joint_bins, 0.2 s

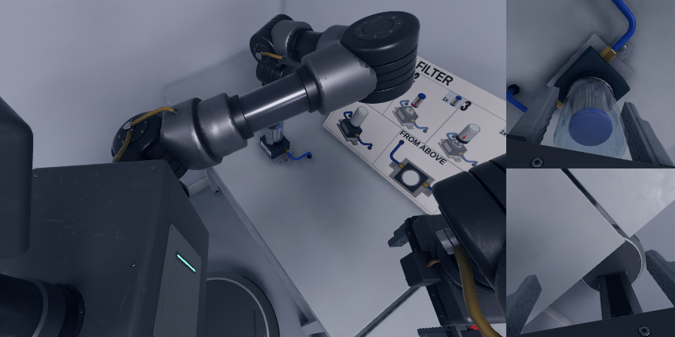R joints 129 -6 -104 90 -72 39 -173, 455 43 1109, 0 0 -100, 0 -100 0, 110. L joints 106 5 98 133 73 6 -75, 299 505 935, -1 -1 -100, -47 -88 1, 65. Torso joints 701. Base. Camera 248 -18 1524, -3 56 -83, 100 -4 -6

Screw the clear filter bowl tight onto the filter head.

128 128 128 128 128 128 128 255 128 128 127 129 129 128 174 151 128 128 128 128
